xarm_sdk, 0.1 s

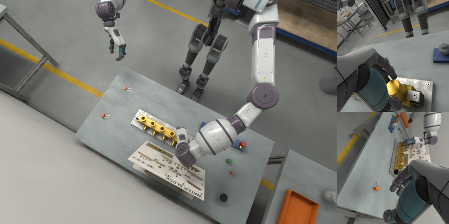R 524 -399 204, 50 -9 -86, 18 98 0, 48, tips 22 24 153, 30 92 155, 6 92 154. L 721 245 98, 0 1 -100, 71 70 1, 47, tips 21 -25 153, 33 -92 154, 9 -91 155. Camera 925 261 1219, -26 -15 -95, -56 83 2
right.set_servo_cartesian([524.0, -398.7, 204.1, -179.9, 30.2, 170.0])
right.set_gripper_position(341)
right.move_thumb(21.5, 24.0, 153.2)
right.move_index(29.7, 92.2, 154.8)
right.move_middle(6.0, 92.1, 154.4)
left.set_servo_cartesian([721.3, 245.5, 97.7, 179.5, -0.4, 134.5])
left.set_gripper_position(332)
left.move_thumb(20.9, -24.5, 153.0)
left.move_index(33.2, -91.7, 154.2)
left.move_middle(8.9, -91.1, 154.8)

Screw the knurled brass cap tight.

right.set_servo_cartesian([523.9, -398.1, 204.3, -179.7, 30.2, 170.1])
right.move_thumb(21.6, 23.7, 153.3)
right.move_index(29.7, 92.0, 154.9)
right.move_middle(6.0, 92.0, 154.5)
left.set_servo_cartesian([719.9, 247.1, 97.7, 180.2, 0.0, 157.6])
left.set_gripper_position(321)
left.move_thumb(21.0, -25.5, 153.0)
left.move_index(32.9, -90.9, 154.1)
left.move_middle(8.7, -90.5, 154.8)
